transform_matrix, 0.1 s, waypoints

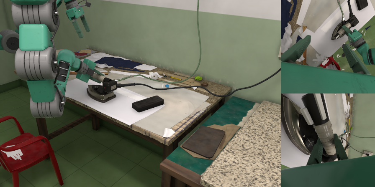R 425 -53 885, 76 -17 -63, 63 -1 77, 31. L 451 88 1116, 21 -26 -94, -86 -51 -6, 104. Camera -467 -1042 1449, 70 56 -44, 63 -78 0
right matrix: 0.138 0.634 0.761 0.425 0.986 -0.014 -0.168 -0.053 -0.096 0.773 -0.627 0.885; gripper: 0.031
left matrix: 0.467 -0.858 0.215 0.451 -0.820 -0.511 -0.256 0.088 0.329 -0.057 -0.942 1.116; gripper: 0.104

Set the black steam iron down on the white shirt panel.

right matrix: 0.134 0.621 0.772 0.427 0.987 -0.013 -0.160 -0.053 -0.089 0.783 -0.615 0.883; gripper: 0.052
left matrix: 0.467 -0.858 0.215 0.452 -0.821 -0.511 -0.256 0.088 0.329 -0.057 -0.942 1.116
